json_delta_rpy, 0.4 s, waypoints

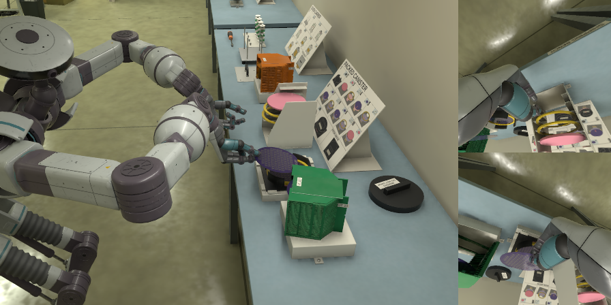R 800 -56 143, 97 -11 -21, -19 20 -96, 0, tips 22 50 152, 25 65 154, 9 55 79. L 790 266 110, 99 -2 -13, 13 19 97, 3, tips 21 -41 153, 24 -75 155, 9 -54 93. Base. Camera 625 -1220 933, 7 83 -55, 100 -8 0

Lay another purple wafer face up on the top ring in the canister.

{"right": {"position": {"x": 43.5, "y": 16.6, "z": 6.0}, "rotation": {"roll": 1.2, "pitch": 3.7, "yaw": 5.1}, "thumb": {"thumb_x": 2.0, "thumb_y": 12.2, "thumb_z": -4.5}, "index": {"index_x": 2.5, "index_y": -12.7, "index_z": -5.5}, "middle": {"middle_x": 0.0, "middle_y": 0.1, "middle_z": 0.0}}, "left": {"position": {"x": 0.3, "y": 4.0, "z": 0.0}, "rotation": {"roll": 0.2, "pitch": -0.1, "yaw": 0.1}, "grip": 0.02, "thumb": {"thumb_x": 0.0, "thumb_y": -0.1, "thumb_z": 0.0}, "middle": {"middle_x": 0.0, "middle_y": 0.0, "middle_z": 0.1}}, "base": {"forward": -0.1, "left": -0.3, "turn_left": 0.0}}
